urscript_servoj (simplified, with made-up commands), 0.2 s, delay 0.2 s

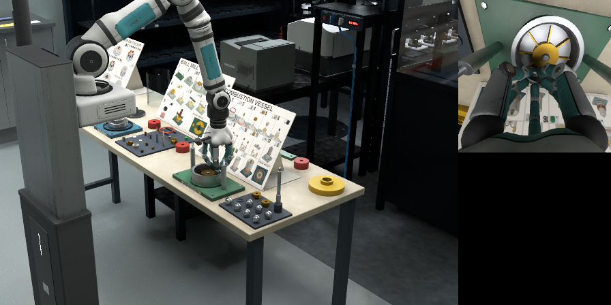R joints 15 51 114 0 14 -58, 486 -116 926, 0 0 -100, 73 68 0, 23, tips 0 -20 146, 18 -6 146, 12 16 146, -11 16 146, -18 -6 146. Torso joints 902. Base. Camera -778 -1733 1855, 58 71 -40, 78 -63 1
servoj([0.2675, 0.8938, 1.9929, -0.0044, 0.2502, -1.0140])
rq_move(218)
set_thumb([0.000, -0.020, 0.146])
set_index([0.018, -0.006, 0.146])
set_middle([0.012, 0.016, 0.146])
set_ring([-0.011, 0.016, 0.146])
set_little([-0.018, -0.006, 0.146])
set_torso([0.902])
set_base([0.000, 0.000, 0.0000])

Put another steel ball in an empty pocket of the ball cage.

servoj([0.3042, 0.7205, 2.0749, -0.0023, 0.3413, -1.0525])
rq_move(191)
set_thumb([0.000, -0.028, 0.147])
set_index([0.026, -0.008, 0.147])
set_middle([0.017, 0.023, 0.147])
set_ring([-0.016, 0.022, 0.147])
set_little([-0.027, -0.008, 0.146])
set_base([0.000, 0.000, 0.0003])
